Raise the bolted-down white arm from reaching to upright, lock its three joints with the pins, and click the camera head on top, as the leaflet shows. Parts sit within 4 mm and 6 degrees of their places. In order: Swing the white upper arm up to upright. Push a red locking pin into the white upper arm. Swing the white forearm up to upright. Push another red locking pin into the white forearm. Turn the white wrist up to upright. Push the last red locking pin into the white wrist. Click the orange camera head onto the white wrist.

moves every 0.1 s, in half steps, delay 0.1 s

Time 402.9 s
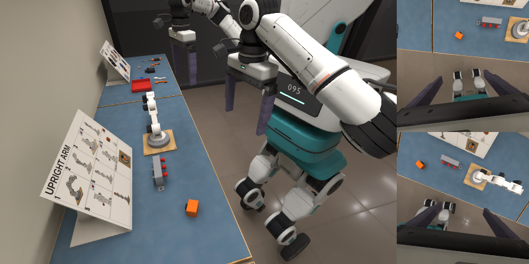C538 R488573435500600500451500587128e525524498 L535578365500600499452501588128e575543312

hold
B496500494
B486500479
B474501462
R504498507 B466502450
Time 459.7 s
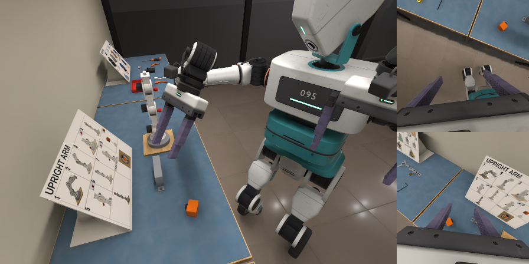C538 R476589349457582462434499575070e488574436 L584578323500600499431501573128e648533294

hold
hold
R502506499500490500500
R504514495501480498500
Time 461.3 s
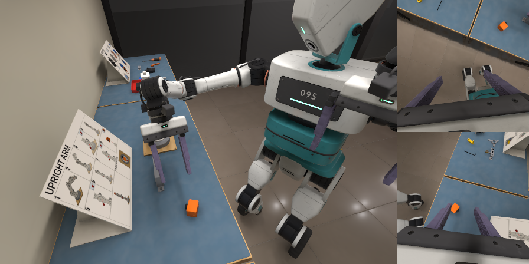C538 R485616343523587457412500452070e489587438 L584578323500600499431501573128e648533294

R511542499505440504500
R511542499505438505500
R508542500503438505500
R506542502501440504531
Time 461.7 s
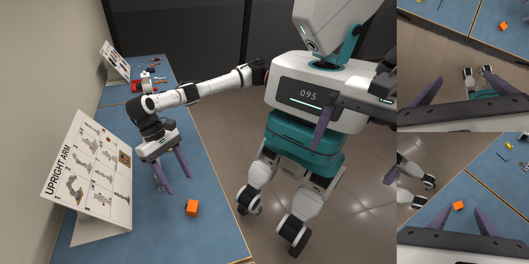C538 R487625343538589475444500417070e491587426 L584578323500600499431501573128e648533294

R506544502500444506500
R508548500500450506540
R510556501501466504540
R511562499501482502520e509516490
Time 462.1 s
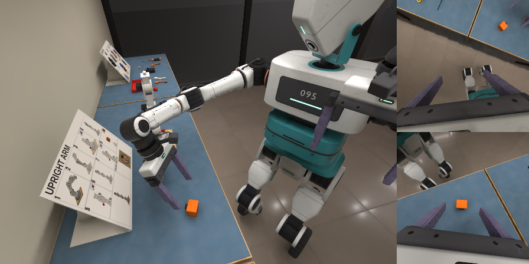C538 R489636344542590490478499403123e495588416 L584578323500600499431501573128e648533294

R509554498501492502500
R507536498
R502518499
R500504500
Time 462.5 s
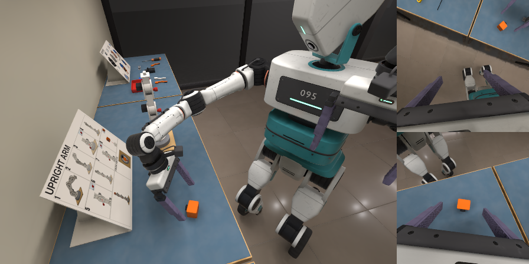C538 R491645343541591492481500402125e496590416 L584578323500600499431501573128e648533294

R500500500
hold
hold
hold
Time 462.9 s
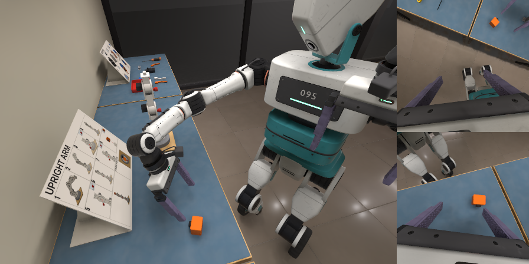C538 R491645343541591492481500402125e496591416 L584578323500600499431501573128e648533294

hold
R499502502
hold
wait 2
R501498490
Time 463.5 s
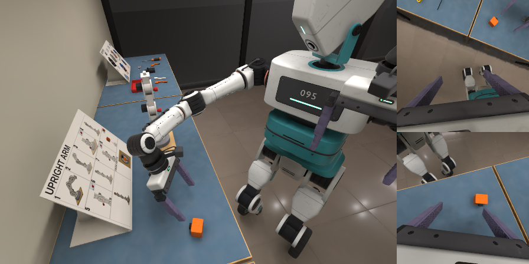C538 R491645344541591492481500402125e496591416 L584578323500600499431501573128e648533294

R505498476500498500500
R508498457500496500500
R510498445500494500500
R511502447500494500500
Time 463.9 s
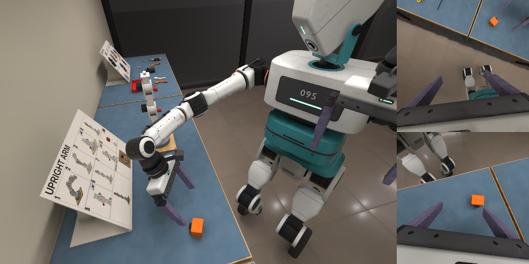C538 R491645338542591492483500402125e499589409 L584578323500600499431501573128e648533294

R511506455499496502500
R511510462
R517524471499498502500
R520538483
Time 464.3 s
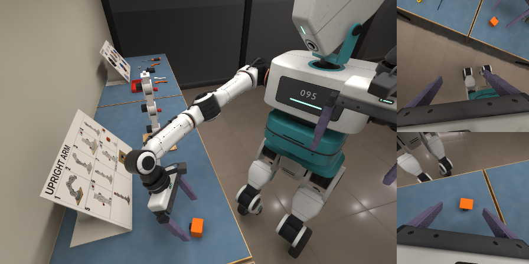C538 R495646327542591494486500401125e512582391 L584578323500600499431501573128e648533294

R518542488
R518538495
R514528496
R506518500
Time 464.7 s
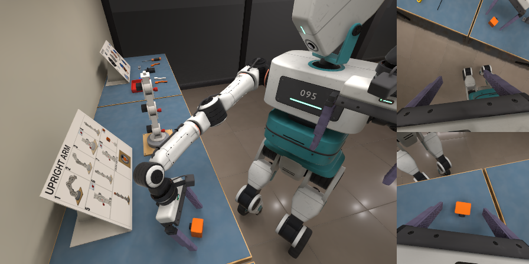C538 R499655325542591494487500401125e512587392 L584578323500600499431501573128e648533294

R504508499
hold
hold
R498500499500500500460
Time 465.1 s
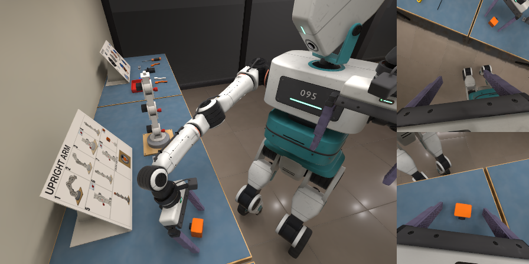C538 R500657325542591494487500401125e512588392 L584578323500600499431501573128e648533294

R500500500500500500460
R500500500500500500460
R500500500
R501500498500500500460
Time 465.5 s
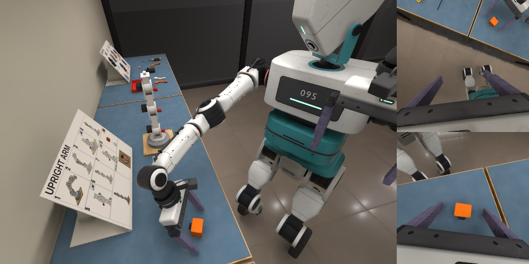C538 R500657325542591494487500401121e512588392 L584578323500600499431501573128e648533294

R500500500500500500460
R500500500500500500460
R500500500500500500460
R500500500500500500460
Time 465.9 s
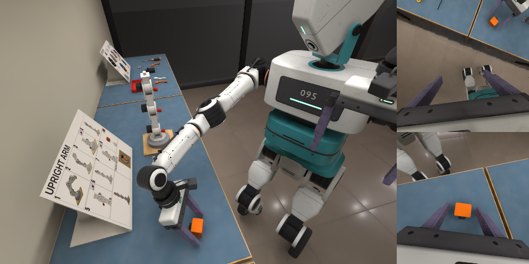C538 R500657325542591494487500401061e512588392 L584578323500600499431501573128e648533294

R500500500500500500460
R500500500500500500490
R500500500500500500490
R500500500500500500490
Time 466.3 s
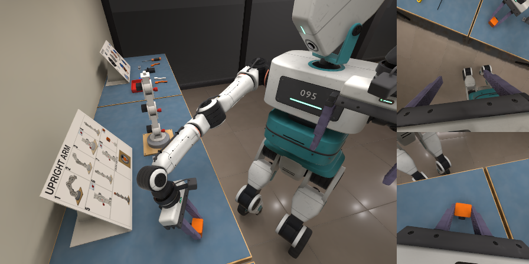C538 R500657325542591494487500401046e512588392 L584578323500600499431501573128e648533294

hold
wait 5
R500486500
R498472501
R495454509500506500500
